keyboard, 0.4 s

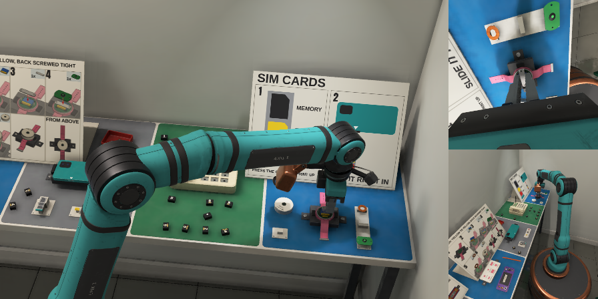R 304 1257 1110, 0 100 0, -10 0 -99, 10. Camera 1312, 1 69 72, 100 -2 0

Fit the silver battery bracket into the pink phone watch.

> a4 f7 w1 x1
